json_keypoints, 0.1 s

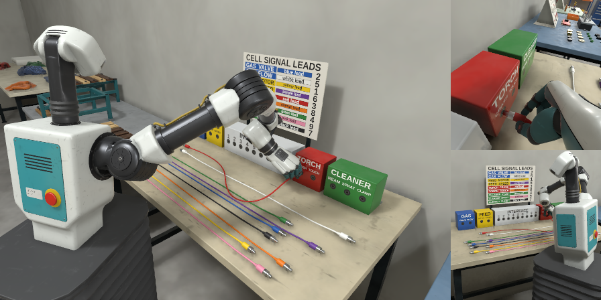R 467 -564 57, 43 -24 -87, -49 -87 -1, 2, tips 17 35 124, 16 60 126, 6 45 62, -10 43 56, -22 42 51. Base. Camera -508 -605 587, 87 27 -42, 30 -95 1
{"arm": {"points": [414.9, -535.2, 161.2, 472.6, -554.1, 57.1, 461.6, -573.7, 57.0], "thumb": [16.6, 34.9, 124.4], "index": [15.6, 60.0, 125.5], "middle": [6.5, 44.8, 62.4], "ring": [-9.7, 43.2, 55.7], "little": [-22.1, 41.9, 51.0]}, "base": [0.0, 0.0, 0.000]}

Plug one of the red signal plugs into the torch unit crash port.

{"arm": {"points": [416.5, -537.0, 162.2, 473.7, -557.0, 58.1, 463.9, -574.4, 58.0], "thumb": [17.6, 44.8, 121.4], "index": [17.6, 50.3, 122.3], "ring": [-9.8, 43.4, 55.5], "little": [-21.5, 41.2, 51.3]}, "base": [0.1, 0.1, 0.001]}
